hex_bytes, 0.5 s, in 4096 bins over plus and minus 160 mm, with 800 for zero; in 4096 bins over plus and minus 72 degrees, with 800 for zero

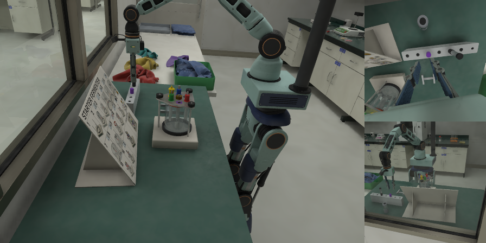R -198 471 1214, 1 100 0, -19 1 98, 32. Base. Camera 642, 4 50 87, 100 -8 0

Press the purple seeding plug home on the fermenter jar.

83F8838E57FF7FD84BC42800800800
